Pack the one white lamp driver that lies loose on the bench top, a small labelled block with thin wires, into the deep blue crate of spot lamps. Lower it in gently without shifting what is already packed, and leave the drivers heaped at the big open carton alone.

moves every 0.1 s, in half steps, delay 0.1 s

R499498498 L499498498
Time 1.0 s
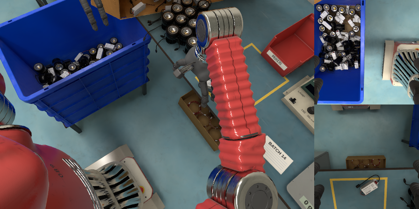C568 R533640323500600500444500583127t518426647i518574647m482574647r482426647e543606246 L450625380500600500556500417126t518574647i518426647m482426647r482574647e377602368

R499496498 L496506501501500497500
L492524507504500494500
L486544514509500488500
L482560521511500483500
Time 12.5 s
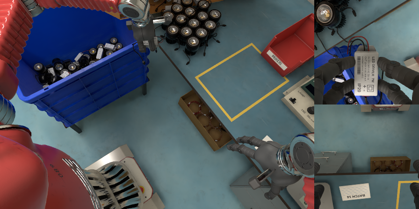C568 R569640261500600500444500583127t518426647i518574647m482574647r482426647e567597181 L494656375515596522507521403027t518521646i518478646m482478646r482521646e408609374

L404508546499486498500
L401510549501484497500
L404512546501482497500
L405518549499480498500
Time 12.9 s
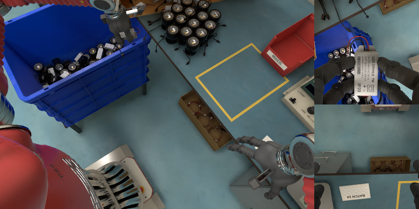C568 R569640261500600500444500583127t518426647i518574647m482574647r482426647e567597181 L472659385514596524519521404027t518521646i518478646m482478646r482521646e386607371

L406524551499480496500
L407532553498478494500
L409536554498476494500
L419542553497476492500
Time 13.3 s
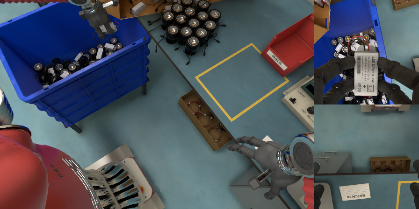C568 R569640261500600500444500583127t518426647i518574647m482574647r482426647e567597181 L452666397513596525536519408027t518521646i518478646m482478646r482521646e367603363

L424548553495474493500
L426556555495472491500e469496479
L433560554495472491500
L437566555495470491500
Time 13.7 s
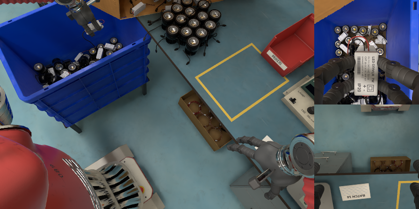C568 R569640261500600500444500583127t518426647i518574647m482574647r482426647e567597181 L435678409514596524554513417027t518521646i518478646m482478646r482521646e358600357

L444570552494470489500
L452572549494470489500
L460570547494470489500
L469560537497474491500
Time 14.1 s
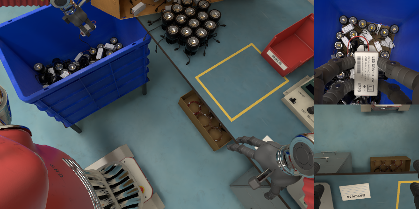C568 R569640261500600500444500583127t518426647i518574647m482574647r482426647e567597181 L424694420516596522573504432027t518521646i518478646m482478646r482521646e359601358

L481540524498484494500
L489518510499492498500
hold
L499496498
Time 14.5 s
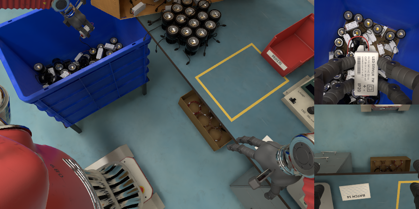C568 R569640261500600500444500583127t518426647i518574647m482574647r482426647e567597181 L420703425517596522580500440027t518521646i518478646m482478646r482521646e362604360

hold
hold
hold
hold
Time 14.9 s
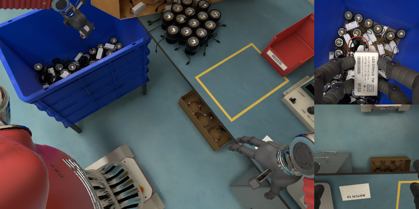C568 R569640261500600500444500583127t518426647i518574647m482574647r482426647e567597181 L420703425517596522580500440027t518521646i518478646m482478646r482521646e362604360

hold
L499496498499500498500
R497498499 L499498498
R500506500e501518504 L499506498e500506500
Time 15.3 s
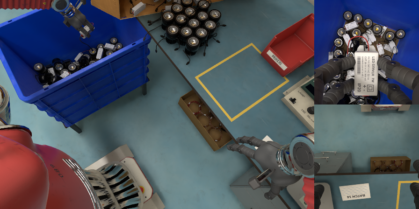C568 R569640261500600500444500583127t518426647i518574647m482574647r482426647e567597181 L420703425517596522580499440027t518521646i518478646m482478646r482521646e362604360

R500516500e504538505 L499516498e503516501
R500526500e506550506 L500524500e503522503
R500534500e506558506 L500532500e505530502
R500542500e506562506 L499540498e506532504
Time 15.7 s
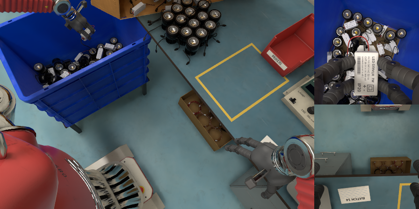C568 R569645261500600500444500583127t518426647i518574647m482574647r482426647e568604182 L420708424517596522580499440027t518521646i518478646m482478646r482521646e363607360

R500542500500500500500e506558504 L500540500500500500500e508532505
R497536499e506550504 L497538499e506530504
R497530499e508544504 L498530501e505526502
R499534498e508550504 L497532499e503528503
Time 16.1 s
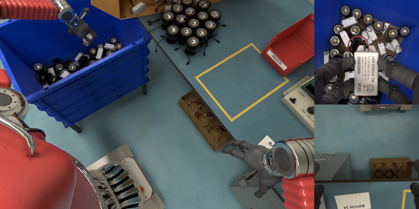C568 R569655261500600500444500583127t518426647i518574647m482574647r482426647e569617183 L420717424517596522580499440027t518521646i518478646m482478646r482521646e364614361

R499538498e508554505 L499538498e505532502
R500540500e508556505 L500538500e506534504
R500540500e508554505 L499540498e506534504
R497536499e508550505 L500534500e506530504
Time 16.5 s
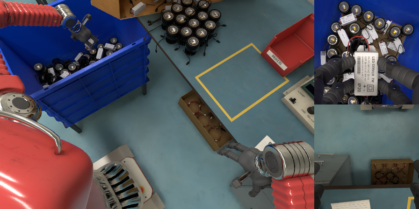C568 R569664261500600500444500583127t518426647i518574647m482574647r482426647e571629184 L420727424517596522580499440027t518521646i518478646m482478646r482521646e366621362

R497536499e508552505 L497536499e508532504
R500536500498500501500e509552507 L497536499e506530504
R499538498e509554507 L499538498e508532505
R500536500e510552505 L500536500e508530505
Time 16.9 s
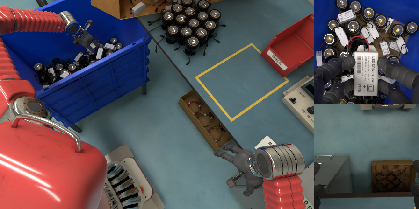C568 R569673261499600499444500583127t518426647i518574647m482574647r482426647e573640185 L420736424517596522580499440027t518521646i518478646m482478646r482521646e367628363

R499536498e510552505 L500536500e508530505
R497536499e510552505 L499536498500500500500e510528505
R498540501e510556505 L499538498e511530507
R500538500e510556505 L498538501e510530505
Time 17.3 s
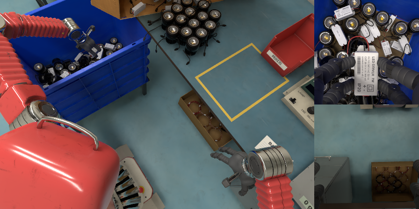C568 R569682261500600499444500583127t518426647i518574647m482574647r482426647e575652186 L420745424517596522580500440027t518521646i518478646m482478646r482521646e369634364

R499538498e510554505 L498538501e511528507
R499536498e510552505 L500536500e513526506
R497536499e510548503 L499536498e513526506
R497532499e511540502 L500532500e513522506
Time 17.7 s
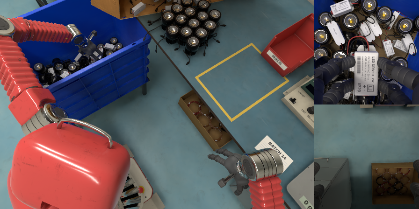C568 R569691261499600499444500583127t518426647i518574647m482574647r482426647e577664187 L420754424517596522580500440027t518521646i518478646m482478646r482521646e371640365

R499528498502500499500e511538502 L500530500e515520505
R499528498e511538502 L500530500e515520505
R497520499e513532506 L500520500e514512503
R497510499e508520505 L500510500e511504502
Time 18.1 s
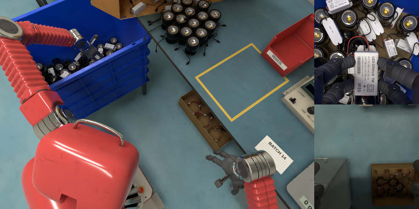C568 R569698261500600500444500583127t518426647i518574647m482574647r482426647e580673188 L420761424517596522580500440027t518521646i518478646m482478646r482521646e374645366

L500502500502500499500e507500502
R497496499 Le503498501
hold
hold
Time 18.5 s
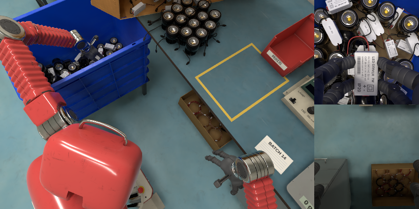C568 R569699261500600500444500583127t518426647i518574647m482574647r482426647e581675189 L420762425517596523580500440027t518521646i518478646m482478646r482521646e376645367

hold
hold
hold
Le493508498
Le487514494
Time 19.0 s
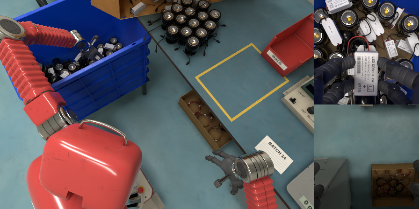C568 R569699261500600500444500583127t518426647i518574647m482574647r482426647e581675189 L420762425517596522580500440027t518521646i518478646m482478646r482521646e376645367

Le485516493
Le486516492
Le487514494
Le487516494
